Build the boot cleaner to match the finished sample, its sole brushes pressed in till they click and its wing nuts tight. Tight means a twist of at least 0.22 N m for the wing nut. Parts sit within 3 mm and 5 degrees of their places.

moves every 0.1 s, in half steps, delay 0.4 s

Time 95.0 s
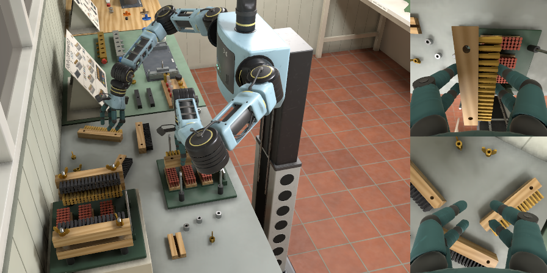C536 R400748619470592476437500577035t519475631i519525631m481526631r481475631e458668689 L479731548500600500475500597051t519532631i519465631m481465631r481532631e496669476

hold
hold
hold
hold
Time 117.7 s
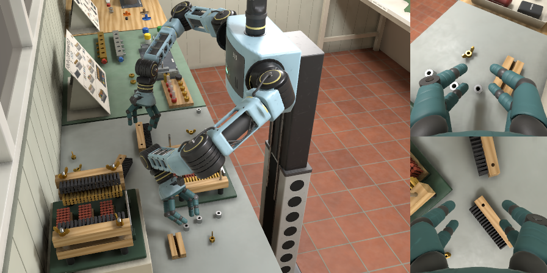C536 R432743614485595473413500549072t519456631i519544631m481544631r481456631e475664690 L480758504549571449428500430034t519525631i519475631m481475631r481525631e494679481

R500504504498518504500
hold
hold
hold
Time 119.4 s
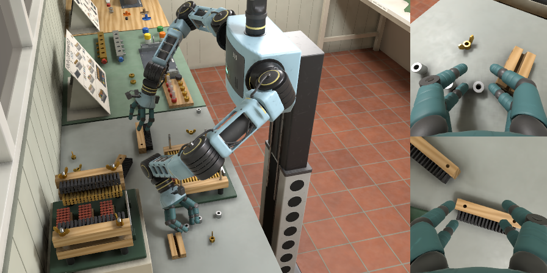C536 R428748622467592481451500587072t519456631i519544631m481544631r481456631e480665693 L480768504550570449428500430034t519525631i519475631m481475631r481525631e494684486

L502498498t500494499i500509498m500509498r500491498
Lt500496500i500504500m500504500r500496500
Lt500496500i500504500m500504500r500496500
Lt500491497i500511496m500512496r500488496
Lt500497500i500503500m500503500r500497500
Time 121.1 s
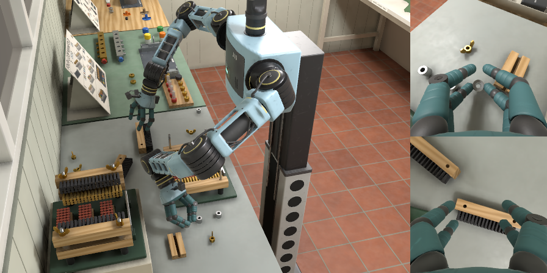C536 R428748622467592481451500587072t519456631i519544631m481544631r481456631e480665693 L480763504549571449428500430011t519514630i519487630m481483631r481516632e494681483

hold
Lm500504498r500496498
R504496500500504500500t500507500i500495500m500494500r500506500 L504496500
R508486504500526504500t500513500i500489500m500488500r500512500 L506474506500494500500e492476496
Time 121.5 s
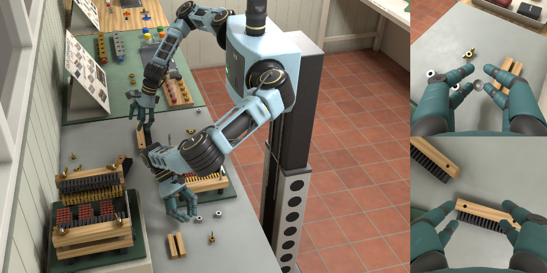C536 R428748622467592481451500587072t519456631i519544631m481544631r481456631e480665693 L480757504549571449428500430013t519515631i519486631m481484632r481516632e494677481

R512476512498552508500t500513500i500489500m500488500r500512500 L512448518500484500500m500504498e488458492
R520474522498572512500t500512500i500488500m500488500r500512500 L522422548500470500500e480442498
R528480532498582514500t500505500i500489500m500494500r500505500 L534408580500460500500r500495498e474436508
R538490544500588514500t500504500i500495500m500495500r500505500 L542408610500456500500m500504498e472450520
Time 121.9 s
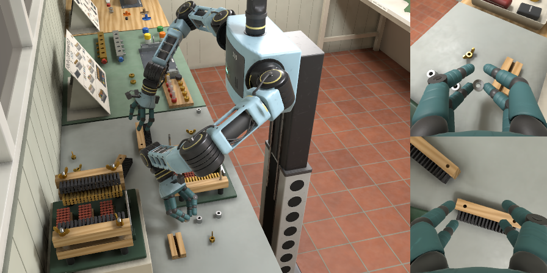C536 R428748622467592481452500588070t519457631i519544631m481543631r481457631e480665693 L480757504549571449428500430013t519515631i519486631m481484632r481516632e494677481

R546496554500594514500t500501500m500498500r500501500 L543418628500454498500m500505498e472472530
R558504564504600516500t500506499i500492498m500491498r500509498 L541432642500452498500
R568510572506602516500t500501500i500497500m500497500r500503500 L535442650500452496500
R578514578510606514500t500505499i500491498m500492498r500508498e490522490 L531452654502454498500r500495499
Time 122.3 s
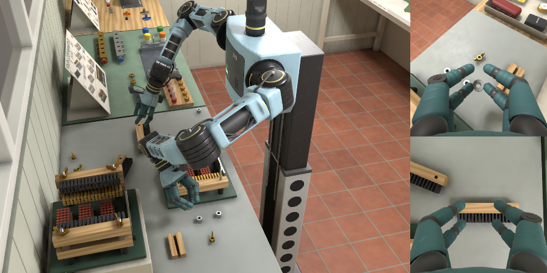C536 R430744626458590494485500599042t519472631i519530631m481530631r481470631e482665694 L483746511555571456438499421013t519515631i519486631m481484631r481516631e491669480

R586518586512606514500t500498501i500501501m500501501r500499501e492520490 L527458658502454498500m500506499
R596520592514608512500 L521466660502454498500
R604524596516608508500i500504501m500503501r500497501 L515474662502454498500r500494498
R610526600518608506500t500499500i500502500 L511480664502454500500
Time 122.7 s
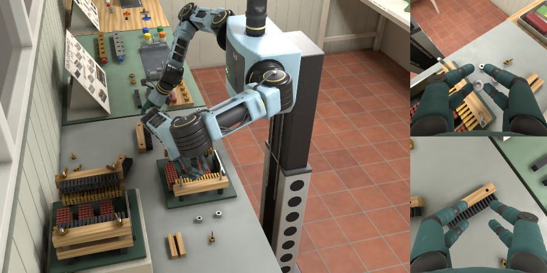C536 R439744637454586520540500592032t519476630i519524631m481524631r481476630e482667694 L489734534564571472461499408013t519515631i519486631m481484631r481516631e486665486

R612526601518606502500 L507488664502454500500
R616528601518604500500 L501494652502456500500
R616528601518602498500 L497502632504458500500m500498500r500502500
R606528590516594496500 L496510600504464500500m500496501r500504501
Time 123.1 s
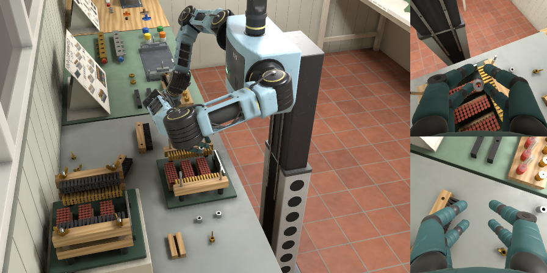C536 R454748653470582549586501551034t519475631i519524631m481525631r481475631e483670693 L493728561570571489485499401013t519515631i519486631m481485631r481516632e481668499

R592526576514584496500 L496514568504470502500
R570524556510566496500 L498512536
R552522538506546496500 L500508514502490502500
R530514520502526496500
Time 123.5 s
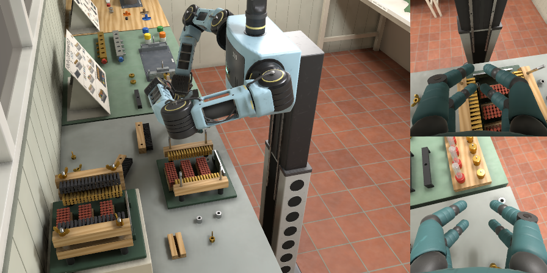C536 R473753671504576565600501493035t519474631i519525631m481525631r481475631e487668696 L492726588571571506510498400013t519515631i519486631m481489630r481511630e478670514

hold
hold
hold
hold
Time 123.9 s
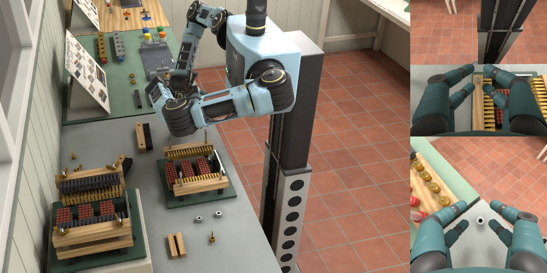C536 R486757682532571562588501453035t519474631i519525631m481525631r481475631e491665698 L492728597569571515522500403013t519515631i519486631m481486631r481514631e478672517

hold
hold
hold
R502498496
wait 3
R502502500500530502500 L508490472500496500500t500506500i500493500m500493500r500507500e498484470
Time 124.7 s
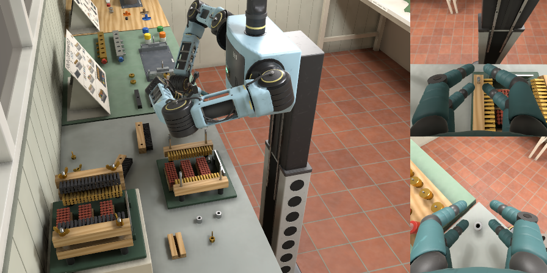C536 R488758683536571561586500449035t519474631i519525631m481525631r481475631e491665699 L492729597569571516523500403013t519515631i519486631m481486631r481514631e478672517

R500502500500554502500 L512484440500490500500t500511500i500489500m500489500r500511500e496460436
R500502500500552502500 L516484398500480500500e504440390
R500500496500530500500 L517490368500474500500e523436360
L517498348500470498500
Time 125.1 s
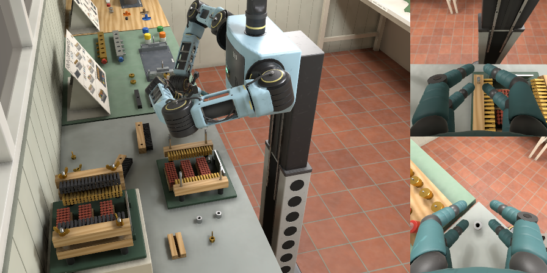C536 R488758683536571561586500449035t519474631i519525631m481525631r481475631e491665699 L491729597569571516523500403013t519515631i519486631m481486631r481514631e478672517

L515504340500468498500
L511510338500466498500
L505518338500466498500
L497526340498464498500
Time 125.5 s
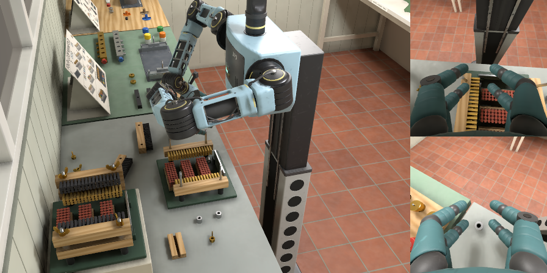C536 R488758683550571550570500429035t519474631i519525631m481525631r481475631e491664699 L493727584566571523532500405033t519525631i519476631m481476631r481524631e479664501

L489534340498464498500
R502498500 L481542342498462498500
L473554344498460500500
L463568350498458500500
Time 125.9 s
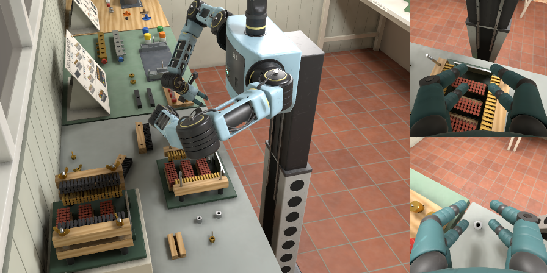C536 R488758683551571549569500428035t519474631i519525631m481525631r481475631e491664699 L495728557561571536550501414035t519526631i519475631m481475631r481525631e494660475

L453582360498458500500
L451592386498462500500
L452596412498468500500
L464586446498478500500
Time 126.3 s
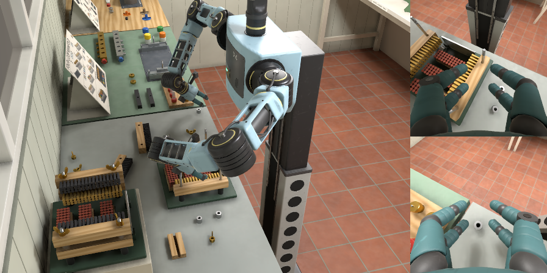C536 R488758683551571549570500428035t519474631i519525631m481525631r481475631e491664699 L491735531551570549569501427035t519526631i519475631m481475631r481525631e514660460

L478568470
L492542488
L498520496
hold
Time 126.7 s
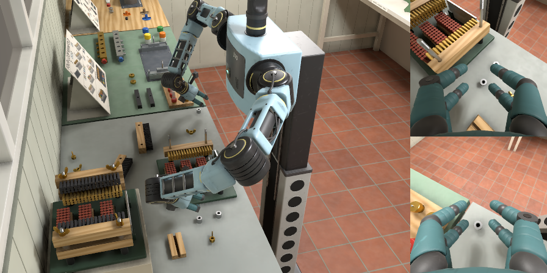C536 R488758683551571549570500428035t519474631i519525631m481525631r481475631e491664699 L483749511540570560583500444035t519526631i519475631m481475631r481525631e519665458

L500502500498500502500
L502500500
hold
hold
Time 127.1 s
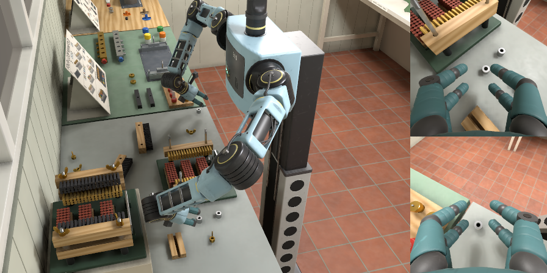C536 R488758683551571549570500428035t519474631i519525631m481525631r481475631e491664699 L480758507537570561586500449035t519526631i519475631m481475631r481525631e516669460

hold
hold
R502500502
hold
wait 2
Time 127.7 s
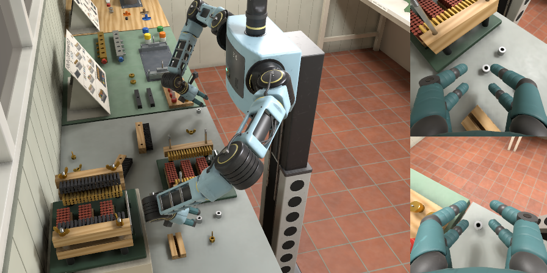C536 R488758683551571549570500428035t519474631i519525631m481525631r481475631e491664699 L480758507536571561586500449035t519526631i519475631m481475631r481525631e516669460

L516480510496518504500
L532462520490538508500
L544448534484566516500
L548444542480586522500e468454508
L542444550480600526500e452452518
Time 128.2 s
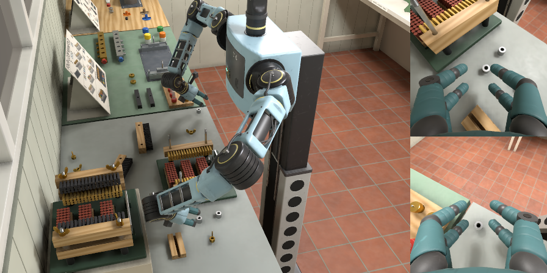C536 R488758683551571549570500428035t519474631i519525631m481525631r481475631e491664699 L480758507536571561586500449035t519526631i519475631m481475631r481525631e516669460

L536444552482608530500
L526444554488610532500
L518444554494610536500
L510444554500610536500
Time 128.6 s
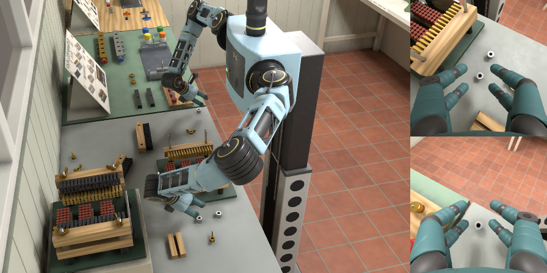C536 R488758683551571549570500428035t519474631i519525631m481525631r481475631e491664699 L486751512547578542566501425035t519526631i519475631m481475631r481525631e515663460

L502444554506610536500
L494444554512610534500e458456538
L486446552516610530500
L478448550522610528500
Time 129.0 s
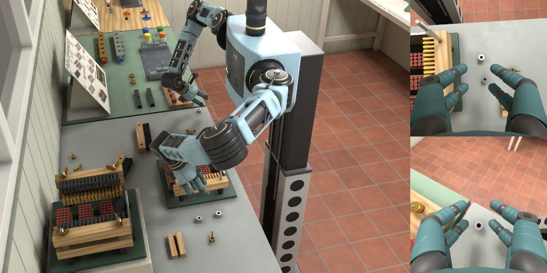C536 R488758683551571549570500428035t519474631i519525631m481525631r481475631e491664699 L490742520545589504508501400035t519526631i519475631m481475631r481525631e506656464

L472452546526608524500
L470460538530606520500
L470470530528598516500
L480484518520568510500
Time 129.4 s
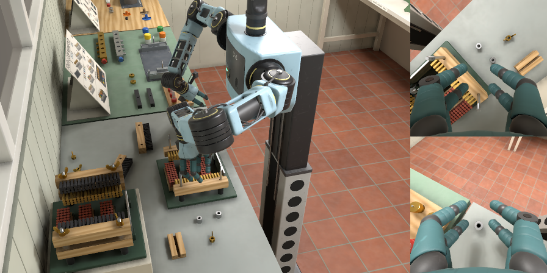C536 R488758683551571549570500428035t519474631i519525631m481525631r481475631e491664699 L489734528524596487453500412035t519526631i519475631m481475631r481525631e499649470

L490492508512536504500
hold
hold
hold
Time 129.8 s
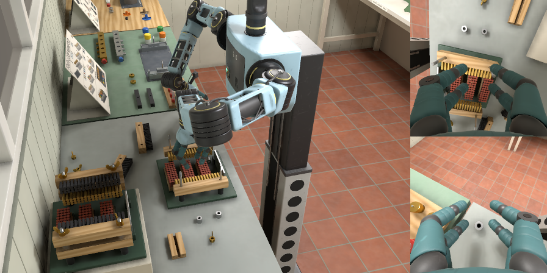C536 R488758683551571549570500428035t519474631i519525631m481525631r481475631e491664699 L483726536502600495407500464035t519526631i519475631m481475631r481525631e500645469

hold
hold
hold
L504500498
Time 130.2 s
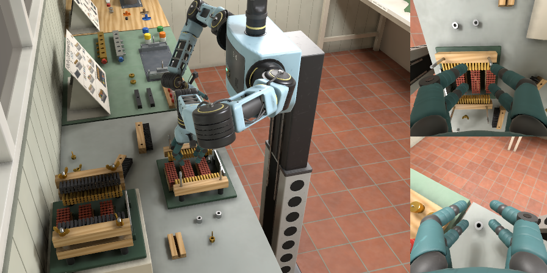C536 R488758683551571549570500428035t519474631i519525631m481525631r481475631e491664699 L481725538500600500402500479035t519526631i519475631m481475631r481525631e501645468

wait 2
B496500500
B484500500
B468500500
B455500500
B449500500
B449500500
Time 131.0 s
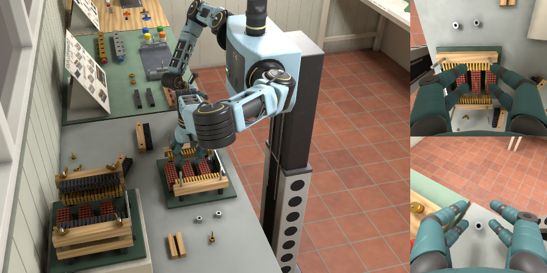C536 R489758683551571549570500428035t519474631i519525631m481525631r481475631e492664699 L482725538501600500402501479035t519526631i519475631m481475631r481525631e502645468

B457500500
L488504494500500500500 B472500500
hold
L486504494
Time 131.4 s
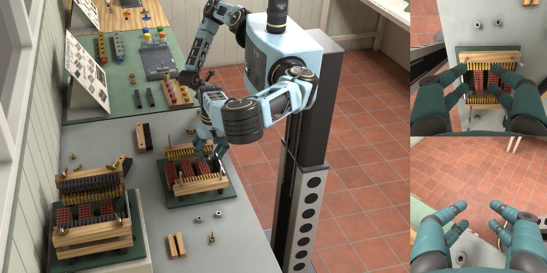C536 R509758688550571549570500428035t519474631i519525631m481525631r481475631e508664703 L502725543500600500402500479035t519526631i519475631m481475631r481525631e518645472

hold
hold
hold
hold
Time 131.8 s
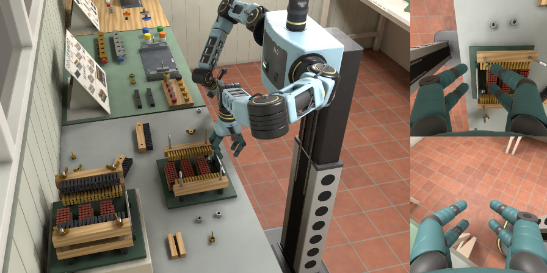C536 R518758691550571549570500428035t519474631i519525631m481525631r481475631e520664706 L512725545499600500402499479035t519526631i519475631m481475631r481525631e531645475

hold
hold
hold
hold
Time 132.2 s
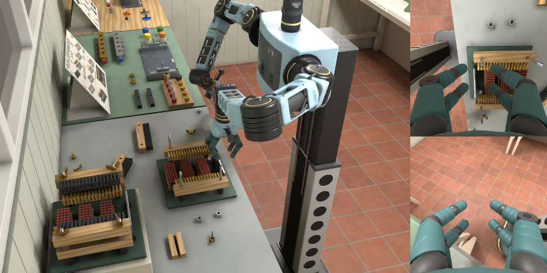C536 R517758690551571549570500428035t519474631i519525631m481525631r481475631e520664706 L510725545500600500402500479035t519526631i519475631m481475631r481525631e530645475

hold
hold
L504498500500506500500
L502494508500534500500
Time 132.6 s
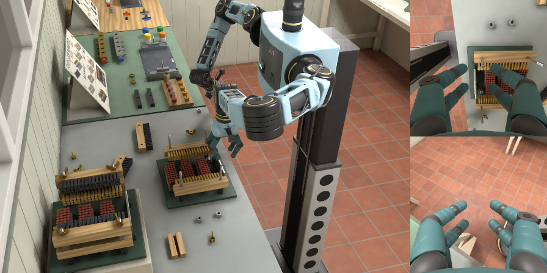C536 R517758690551571549570500428035t519474631i519525631m481525631r481475631e520664706 L510725545500600500402500479035t519526631i519475631m481475631r481525631e530645475

L502490518500566500500
L502492530500592500500
L504496540500602500500
L506502544500604500500e462494538
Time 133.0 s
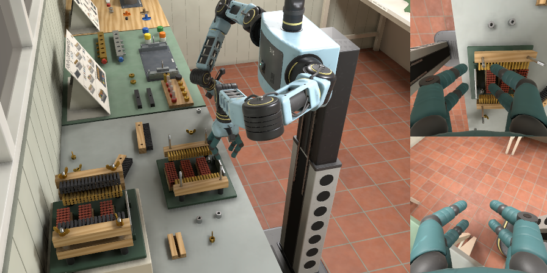C536 R517758690551571549570500428035t519474631i519525631m481525631r481475631e520664706 L511725545500600500402500481035t519526631i519475631m481475631r481525631e530645475

L508508546500604500500e460494544
L510510546502606500500e462496546
L510512546502606500500
L510514540502604500500
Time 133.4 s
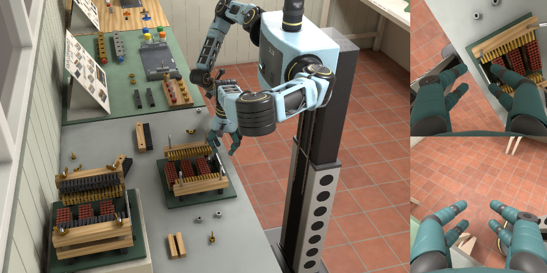C536 R517758690551571549570500428035t519474631i519525631m481525631r481475631e520664706 L510724550500600500405500532035t519526631i519475631m481475631r481525631e527644478

L510516532502598500500
L508510520502570502500
hold
hold
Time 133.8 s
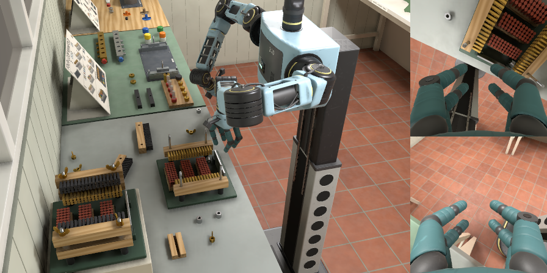C536 R517758690551571549570500428035t519474631i519525631m481525631r481475631e520664706 L511726558500600500441501581035t519526631i519475631m481475631r481525631e520644486

L504500498500502500500
hold
hold
R492486480498488502500t500488500i500512500m500512500r500488500
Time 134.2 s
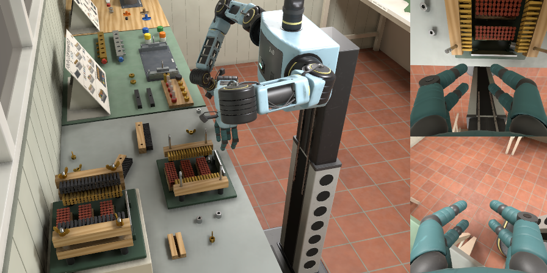C536 R517758690551571549570500428035t519474631i519525631m481525631r481475631e520664706 L512727562500600500476500597035t519526631i519475631m481475631r481525631e516645490

R480472458494474506500t500482500i500519500m500519500r500481500
R464464422488448510500
R452466394482426512500
R443472372476410512500
R439476362474404510500t500499500
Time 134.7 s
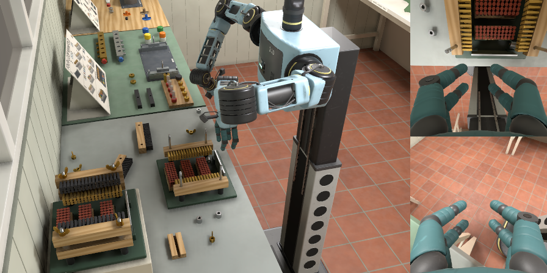C536 R517758690550571550571500429040t519472631i519527631m481527631r481473631e520664706 L512727562500600500476500597035t519526631i519475631m481475631r481525631e516645491

R439480356472404508500
R441482354470402504500
R443482352470402498500
R445482354470400494500
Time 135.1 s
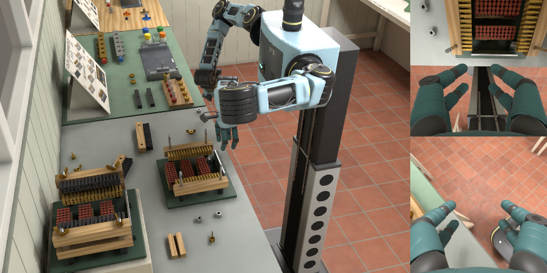C536 R509753675525578557592499460071t519457631i519543631m481543631r481457631e516668704 L512727562500600500476500597035t519526631i519475631m481475631r481525631e516645490

R447484352470398490500e446522448
R447484352472398486500e444512446
R449484352474396482500e444506444
R453486356476396478500e446500442
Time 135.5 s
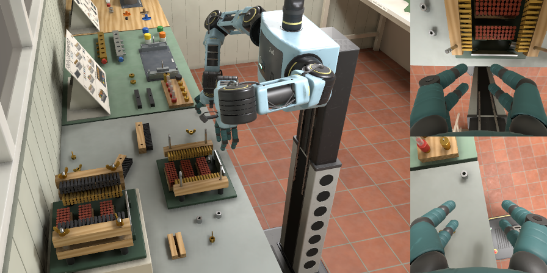C536 R497750650493588547599499515072t519456631i519544631m481544631r481456631e508677696 L512727562500600500476500597035t519526631i519475631m481475631r481525631e516645491

R459486362480396476500
R463488368482398474500
R469490380486402472500
R472494394490408472500
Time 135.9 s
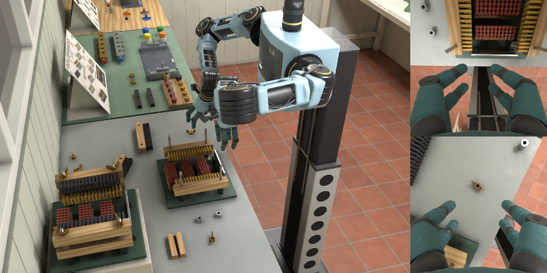C536 R488747625480595524574498568072t519456631i519544631m481544631r481456631e499680686 L512727562500600500476500597035t519526631i519475631m481475631r481525631e516645491

R480502418494416476500
R486506440498428480500
R494506464498452486500
hold
